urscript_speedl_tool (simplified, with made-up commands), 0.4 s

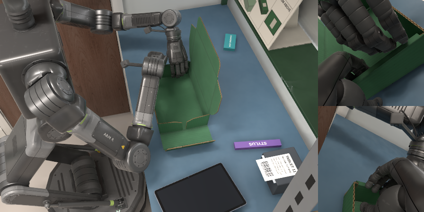R -67 956 943, -7 97 24, 13 -23 96, 25, tips 15 27 124, 21 67 126, 4 66 125, -13 67 121, -27 69 109. L 19 1011 991, 0 100 0, -17 0 99, 30, tips 15 -24 124, 21 -69 125, 4 -70 125, -12 -70 121, -27 -72 109. Base. Camera 1036, -3 78 62, 100 4 0

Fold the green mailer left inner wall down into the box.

right: speedl(in_tool([0.005, 0.020, -0.032, 0.00, 0.00, 0.00]), a=5)
right: rq_move(209)
right: set_thumb([0.000, 0.000, 0.000])
right: set_index([-0.001, 0.002, 0.001])
right: set_middle([0.000, 0.000, 0.000])
right: set_ring([0.000, 0.000, 0.000])
right: set_little([0.000, 0.000, 0.000])
left: speedl(in_tool([-0.004, 0.000, 0.002, 0.00, 0.00, 0.00]), a=5)
left: rq_move(175)
left: set_thumb([0.000, 0.000, 0.000])
left: set_index([0.000, 0.000, 0.000])
left: set_middle([0.000, 0.000, 0.000])
left: set_ring([0.000, 0.000, 0.000])
left: set_little([0.000, 0.000, 0.000])
set_base([0.000, 0.000, 0.000])
